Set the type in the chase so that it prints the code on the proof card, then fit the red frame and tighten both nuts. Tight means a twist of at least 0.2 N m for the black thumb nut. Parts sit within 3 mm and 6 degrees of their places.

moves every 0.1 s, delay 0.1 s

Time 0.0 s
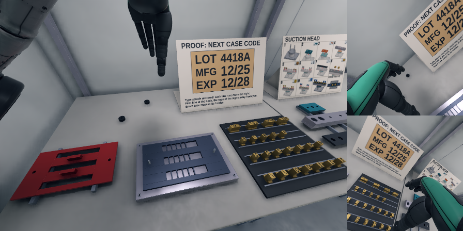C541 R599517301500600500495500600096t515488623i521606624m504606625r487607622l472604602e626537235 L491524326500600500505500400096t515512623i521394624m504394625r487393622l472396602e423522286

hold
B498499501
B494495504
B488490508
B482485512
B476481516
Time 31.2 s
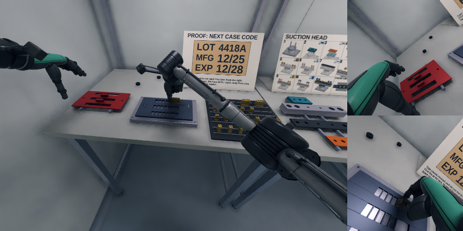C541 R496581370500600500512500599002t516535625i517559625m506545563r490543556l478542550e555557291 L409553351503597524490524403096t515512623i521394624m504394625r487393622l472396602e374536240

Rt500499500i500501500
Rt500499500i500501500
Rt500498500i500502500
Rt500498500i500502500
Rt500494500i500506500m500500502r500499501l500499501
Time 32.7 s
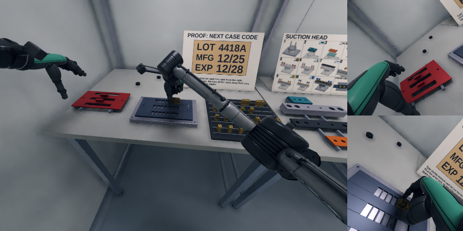C541 R496580370500600500512500599016t515525625i516568626m506544574r490540566l478540559e555557291 L409553351503597524490524403096t515512623i521394624m504394625r487393622l472396602e374536240

R507481498
R516479495
R533485491
R546494487e542507493
R554501484
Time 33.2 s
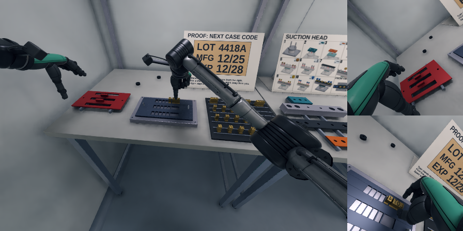C541 R508573367500600501513499599016t515525625i516568626m506544574r490540566l478540559e565557290 L409553351503597524490524403096t515512623i521394624m504394625r487393622l472396602e375536240

R554502481
R553502481
R552502484499499499500
R553503485
R554503485
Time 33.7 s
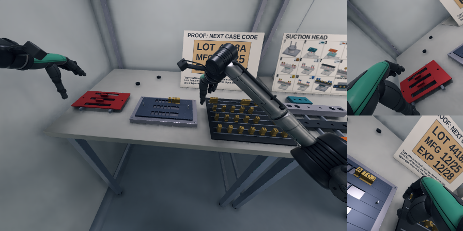C541 R537574357500600501512499599016t515525625i516568626m506544574r490540566l478540559e588562280 L409553351503597524490524403096t515512623i521394624m504394625r487393622l472396602e374536240

R554502485e541498471
R555502485
R555501484
R555502483499499500500
R555502484
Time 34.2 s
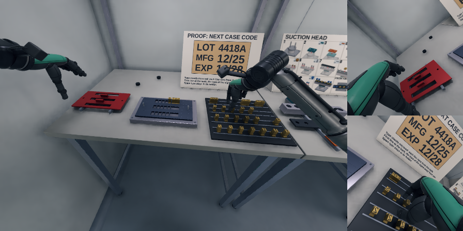C541 R562575350500600500511500599016t515525625i516568626m506544574r490540566l478540559e608560263 L409553351503597524490524403096t515512623i521394624m504394625r487393622l472396602e374536240

R555502486
R554501486
R552500485
R550500486e524468462
R547501487
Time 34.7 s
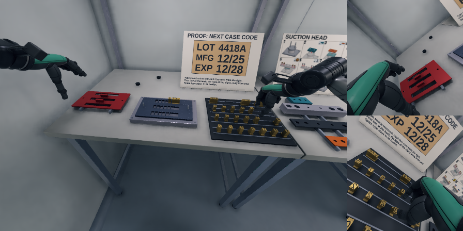C541 R589576343500600500511500599016t515525625i516568626m506544574r490540566l478540559e622549244 L409553351503597524490524403096t515512623i521394624m504394625r487393622l472396602e374536240

R540502489
R532503492
R521504495
R512505497
R505504498
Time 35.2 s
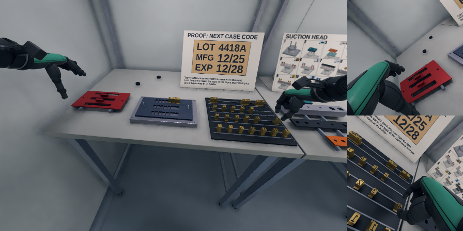C541 R604578339500600500511500599016t515525625i516568626m506544574r490540566l478540559e626534234 L409553350503597524490524403096t515512623i521394624m504394625r487393622l472396602e374536240

hold
hold
R500500500
R500501500500499500500
R499507499
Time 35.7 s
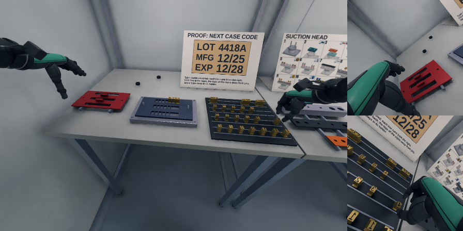C541 R604578339500600500510500599016t515525625i516568626m506544574r490540566l478540559e626534233 L409553350503597524490524403096t515512623i521394624m504394625r487393622l472396602e374536240

R498512498500498500500
R498514499
R499511501
hold
R500502500
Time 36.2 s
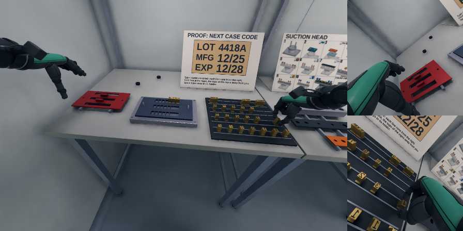C541 R604584339500600500509500600016t515525625i516568626m506544574r490540566l478540559e626534233 L409553350503597524490524403096t515512623i521394624m504394625r487393622l472396602e374536240

hold
hold
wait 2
Rt500507500i499495500
hold
Rt500507500i500494500
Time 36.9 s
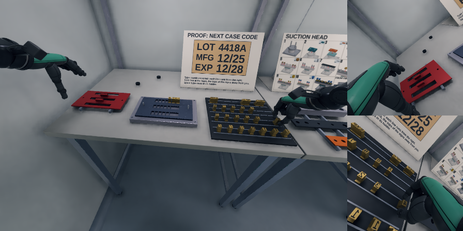C541 R604584339500600500509500600008t515531625i515564626m506544574r490540566l478540559e626534233 L409553350503597524490524403096t515512623i521394624m504394625r487393622l472396602e374536240

Rt500506500i501494500
Rt500506500i501494500
Rt500506500i501494500
Rt500505498i500496498
Rt501510496i501491496m500500498r500500499l501500499
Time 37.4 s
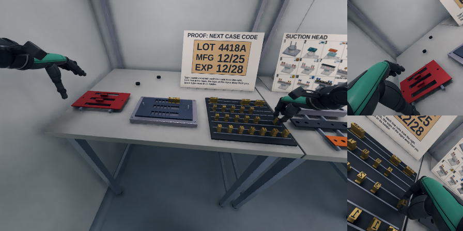C541 R604584339500600500509500600002t515535625i515560626m506544574r490540566l478540559e627534233 L409553350503597524490524403096t515512623i521394624m504394625r487393622l472396602e374536240

Rt502515494i503486494m500500497r500500497l501500497
Rt502515495i503485495m500500497
R500496500m500500497r500500497
R500490499m500500497r500500497l500500498
R499481499m500500497l500501498
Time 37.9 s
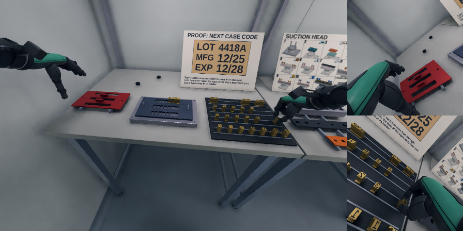C541 R604583339500600500509500600001t515536624i517559625m507544570r490540562l479540556e626533233 L409553350503597524490524403096t515512623i521394624m504394625r487393622l472396602e374536240

R498472499t502515495i501486495m500500497r500500497l501501498
R488470502m500500497r500500497l500501498
R472475506
R457485510m500500497r499501498l500500498
R451492512500501500500
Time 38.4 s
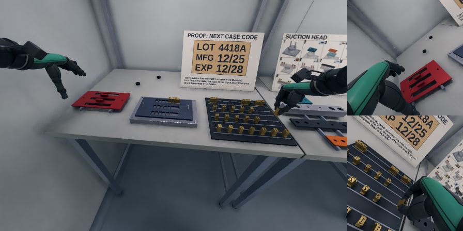C541 R594571341500600500509500600001t515536624i516559625m507544566r490540558l479541553e624545241 L409553351503597524490524403096t515512623i521394624m504394625r487393622l472396602e374536240

R449498513
R448499515m500501498r500501499l500501499
R448500516
R448500516
R448500515r500502499
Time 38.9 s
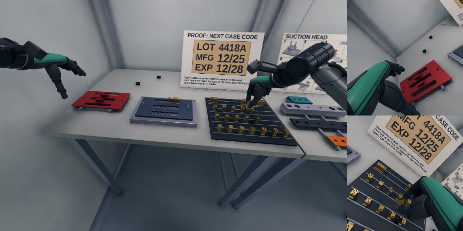C541 R568570348500600500510500600002t515536624i516559625m507545563r490542557l478542551e610558261 L409553350503597524490524403096t515512623i521394624m504394625r487393622l472396602e374536240

R447499514500501500500
R447499514
R447500514
R447500513e465499528
R447498512e464496526
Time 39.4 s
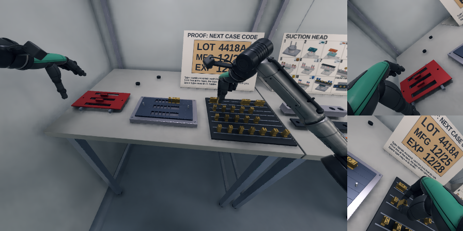C541 R541570356500600499510501599002t515536624i516559625m507545563r490543556l478542551e592560278 L409553350503597524490524403096t515512623i521394624m504394625r487393622l472396602e374536240

R448497513501501500500e462495524
R449499515e459495521
R449501516e458493519
R449501516
R449501515
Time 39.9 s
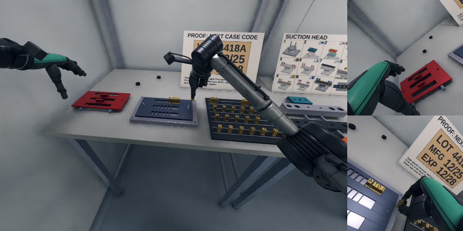C541 R514570363501600499511501599002t515536624i516559625m507545563r490543556l478542551e571557289 L409553351503597524490524403096t515512623i521394624m504394625r487393622l472396602e374536240

R450501514
R453502513
R459503512
R471507509
R485514506
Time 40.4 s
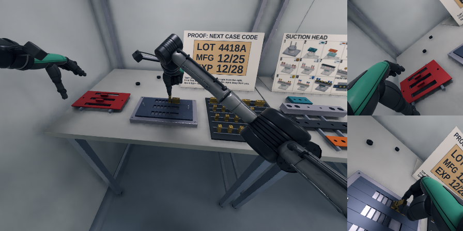C541 R492572370501600500511500599002t515536624i516559625m507545563r490543556l478542551e551551292 L409553351503597524490524403096t515512623i521394624m504394625r487393622l472396602e375536240

R496518502
R500514500500501501500
R500507500
R500502500
hold
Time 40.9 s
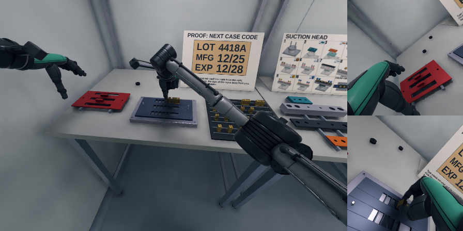C541 R491578370500600500512500599002t515536624i516559625m507545563r490543556l478542551e550554292 L409553351503597524490524403096t515512623i521394624m504394625r487393622l472396602e374536240

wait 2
R500500499500499500500
R500501498500498500500
R500504498
R501507499
R501507500
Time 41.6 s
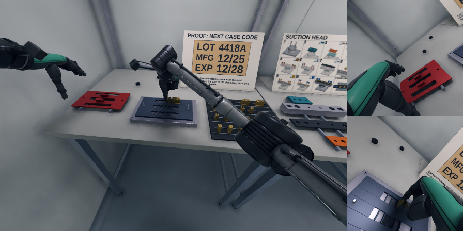C541 R491579370500600500510500599002t515536624i516559625m507545563r490543556l478542551e551555291 L409553351503597524490524403096t515512623i521394624m504394625r487393622l472396602e374536240

R501505500
hold
R500501499
hold
hold
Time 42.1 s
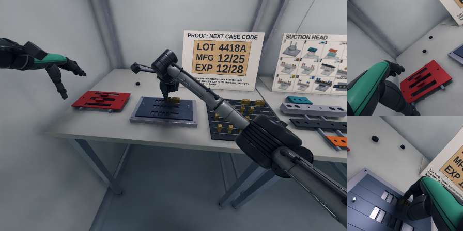C541 R491581370500600500511500599002t515536624i516559625m507545563r490543556l478542551e551556291 L409553351503597524490524403096t515512623i521394624m504394625r487393622l472396602e374536240

hold
R500500500t502511497i502489497
Rt501504499i501496499
Rt500499500i500501500
Rt500499500
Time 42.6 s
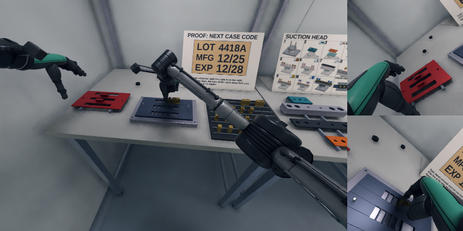C541 R491581370500600500510500599003t515535625i516560626m507545563r490543556l478542551e551556291 L409553351503597524490524403096t515512623i521394624m504394625r487393622l472396602e374536240

Rt500498500i500502500
Rt500498500i499502500
Rt500494500i499505500m500500502r500499501l500499501
Rt500492500i499506500r500500503l500500503
Rm500499507r500498506l500499503
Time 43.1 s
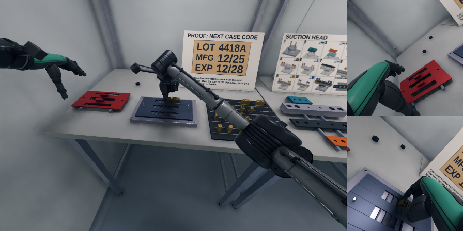C541 R491581370500600500510500599012t515529625i515566626m507545564r490543557l478541552e551556291 L409553351503597524490524403096t515512623i521394624m504394625r487393622l472396602e374536240

Rm500497506r500499503l501497504
Rm499499507r500497504l501498505
Rm499500505r500498504l500500503
Rl500501503
Rm500500502l500500502
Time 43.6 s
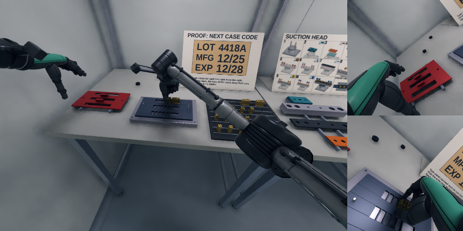C541 R491581370500600500511500599016t515525625i515569626m506543573r490539564l478540558e551556291 L409553351503597524490524403096t515512623i521394624m504394625r487393622l472396602e374536240

Rr500501501
Rr500501501
R501498500r500501501
R501493500
R502486500e503492503
R506480496e508492503
R515478491e516496501
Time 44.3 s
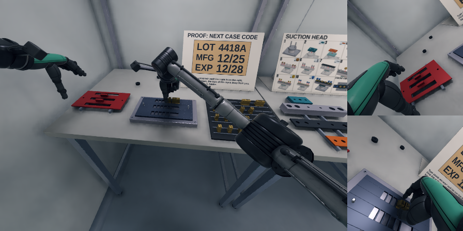C541 R491577370500600500511500599016t515525625i515569626m506543574r490540566l478539560e552554292 L409553350503597524490524403096t515512623i521394624m504394625r487393622l472396602e374536240

R529485483
R543494478
R550501476
R551501476
R550503475
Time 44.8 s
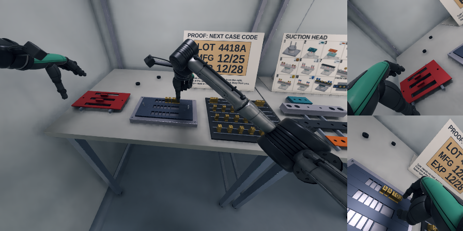C541 R509573361500600501511499599016t515525625i515569626m506543574r490540566l478539560e572560287 L409553351503597524490524403096t515512623i521394624m504394625r487393622l472396602e374536240

R550505474e548510477
R550505474e547506474
R550503476e545503472
R550503476
R550503476
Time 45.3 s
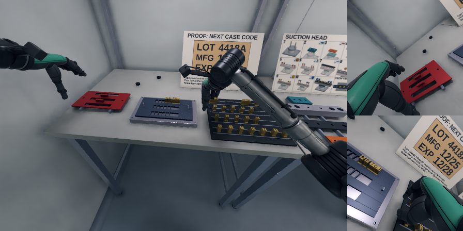C541 R535575348500600501511499599016t515525625i515569626m506543574r490540566l478539560e595564274 L409553351503597524490524403096t515512623i521394624m504394625r487393622l472396602e374536240

R551503476
R552502476
R554504476
R554504476
R551504476e539460445
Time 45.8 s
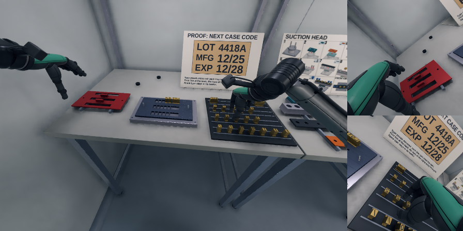C541 R561576336500600500510500599016t515525625i515569626m506543574r490540566l478539560e617557251 L409553351503597524490524403096t515512623i521394624m504394625r487393622l472396602e374536240

R546502477e533442447
R537501481
R528500486
R517502491500500500500
R510504495
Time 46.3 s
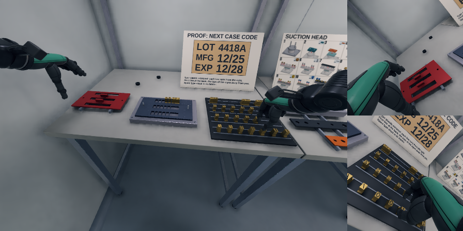C541 R581578326500600500510500599016t515525625i515569626m506543574r490540566l478539560e626524231 L409553351503597524490524403096t515512623i521394624m504394625r487393622l472396602e374536240

hold
hold
hold
hold
R501505499500499500500
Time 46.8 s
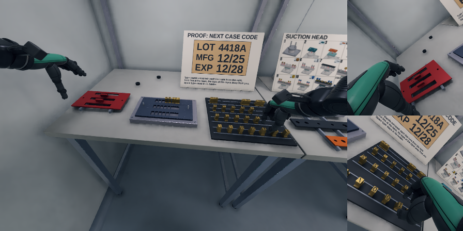C541 R582579326500600500510500599016t515525625i515569626m506543574r490540566l478539560e626521229 L409553351503597524490524403096t515512623i521394624m504394625r487393622l472396602e374536240

R501511498
R501513498500499500500
R500510499
R500505500
R500502500
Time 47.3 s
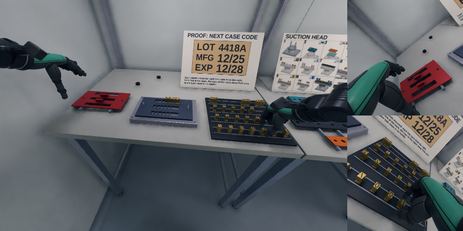C541 R582584325500600500509500600016t515525625i515569626m506543574r490540566l478539560e626521229 L409553351503597524490524403096t515512623i521394624m504394625r487393622l472396602e374536240

hold
hold
Rt500504500i500495500
Rt500506500i500493500
Rt500506500i501493500
Rt500506500i501492500
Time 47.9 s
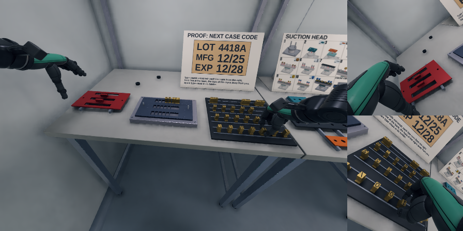C541 R582584325500600500509500600008t515530625i515563626m506543574r490540566l478539560e626521229 L409553351503597524490524403096t515512623i521394624m504394625r487393622l472396602e374536240

Rt500505500i501493500
Rt500505500i501492500
R500499499t500503499i500495498
R500494499t501509497i502490496m500500499r500500499l501500499
R500486500t501514495i502485494m500500497r500500497l501500497
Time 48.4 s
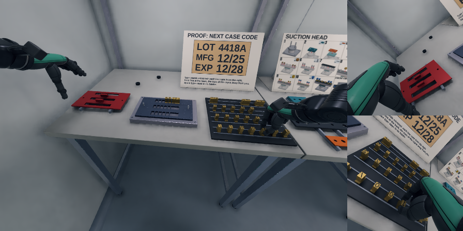C541 R582583325500600500509500600003t515533625i516558626m506543574r490540566l479539559e626521229 L409553351503597524490524403096t515512623i521394624m504394625r487393622l472396602e374536240

R499476501t502516494i503485494
R496471502t502516494i503484494m500500497r500500497l501500497
R490476505t502516495m500500497r500500497l501500498
R485485508t501515495m500500497l500500498e501558521 Le500501500
R481492510m500500497r500500497l500500498e495568530
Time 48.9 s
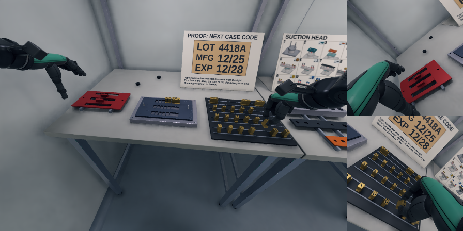C541 R579572327500600500509500600002t515534624i517557626m506543569r490540561l479539555e627531233 L409553351503597524490524403096t515512623i521394624m504394625r487393622l472396602e374536240

R476492512e488559536
R466495515t503515495m500500497r500501497l500501498
R455497519
R449498522m500500497l500501498
R449499523500501499500m500501498r499501498
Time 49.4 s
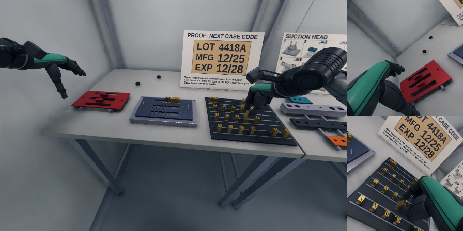C541 R561569335500600500509500600002t515534624i517557626m506543565r491541558l479540552e614556256 L409553350503597524490524403096t515512623i521394624m504394625r487393622l472396602e374536240

R451500522
R452501521
R453501522m500501499r500502499l500501499
R453501522
R451501522
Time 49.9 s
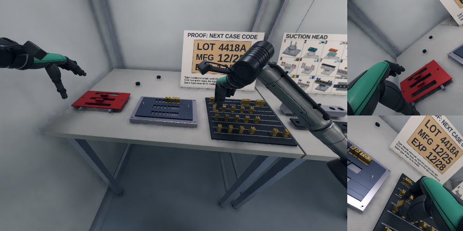C541 R536570347501600499510501599002t515534624i517557626m506545563r490543556l478541551e594561276 L409553350503597524490524403096t515512623i521394624m504394625r487393622l472396602e374536240

R449501523501501501500
R449500524e457492525
R450499524e457489522
R452499523e457488518
R453500522
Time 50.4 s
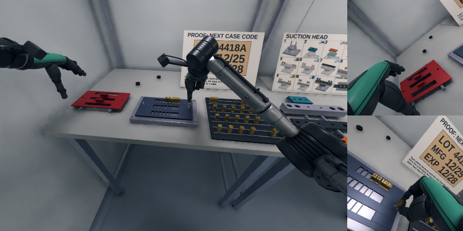C541 R510570359500600499511501599002t515534624i517557626m506545563r490543556l478542551e571557289 L409553350503597524490524403096t515512623i521394624m504394625r487393622l472396602e374536240

R453501522
R453501521
R459502519
R468504515t504515495
R482511510
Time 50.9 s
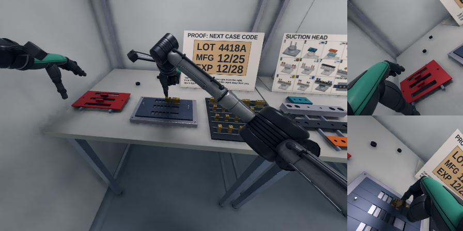C541 R489571368501600499511501599003t515534624i517557626m506545563r490543556l478542551e549550293 L409553351503597524490524403096t515512623i521394624m504394625r487393622l472396602e375536240

R494516505
R501517503
R502511502
R501505501
hold
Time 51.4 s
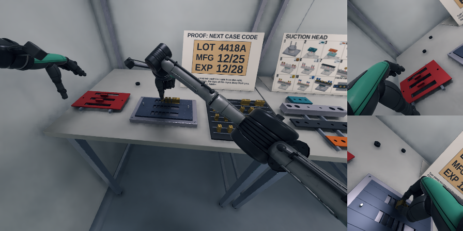C541 R487577370500600500511500599003t517534624i517557626m506545563r490543556l478542551e547552292 L409553351503597524490524403096t515512623i521394624m504394625r487393622l472396602e374536240

hold
hold
R501500501
R501500503
R501500503
R501500501
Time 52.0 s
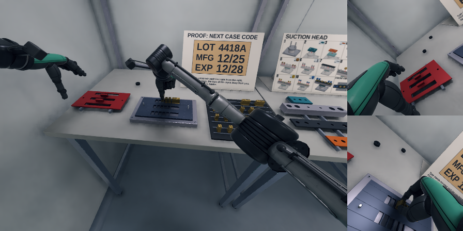C541 R487578371500600500511500599003t517534624i517557626m506545563r490543556l478542551e547552292 L409553351503597524490524403096t515512623i521394624m504394625r487393622l472396602e374536240

R501503500
R501507500
R500508500
R500506500
R500503501
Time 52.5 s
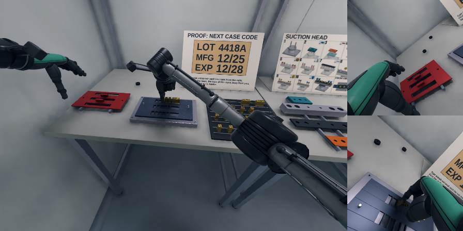C541 R487580371500600500511500599003t517534624i517557626m506545563r490543556l478542551e547554292 L409553351503597524490524403096t515512623i521394624m504394625r487393622l472396602e374536240

hold
hold
hold
Rt501512497i501489496
R500500500t500504499i500496499
Rt500499500i500501500
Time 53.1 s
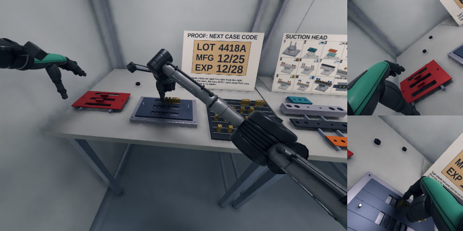C541 R487581371500600500511500599004t516532625i517557626m506545563r490543556l478542551e547554292 L409553351503597524490524403096t515512623i521394624m504394625r487393622l472396602e374536240

R501500500i500502500
Rt500499500i500502500
Rt500498500i500503500
Rt500495500i499507500m500500502r500499501l500499501
Rt500491500i499509500m500501504r500499502
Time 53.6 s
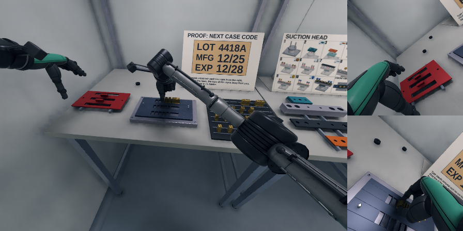C541 R487581371500600500511500599009t516529625i517561626m506545563r490543556l478541551e547554292 L409553351503597524490524403096t515512623i521394624m504394625r487393622l472396602e374536240

Rt499495500m500499505r500498506l500499504
Rt499499500m500498507r500499504
Rr500498507l501499506
Rm500501503r500499505
Rm500500502l500500503
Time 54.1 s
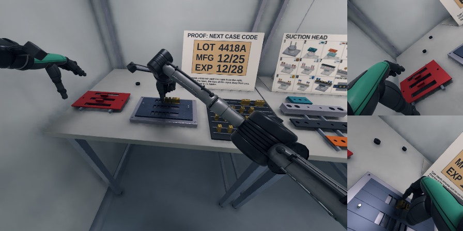C541 R487581371500600500511500599016t515525625i516568626m506544571r490540564l479539557e547554292 L409553351503597524490524403096t515512623i521394624m504394625r487393622l472396602e374536240

Rm500500502r500500502l500500502
R500498499m500500502
R500492499m500500502
R501486499
R507480498e507491503
R517479496
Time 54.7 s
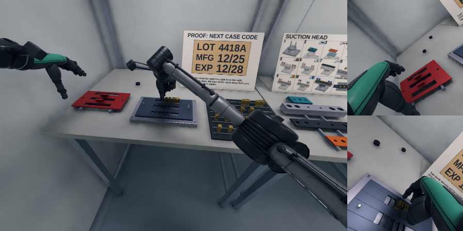C541 R488577371500600500511500599016t515525625i516568626m506544574r490540566l478539559e548552292 L409553351503597524490524403096t515512623i521394624m504394625r487393622l472396602e374536240

R535487494
R549498492
R556505491
R556505491
R555503490e547509486
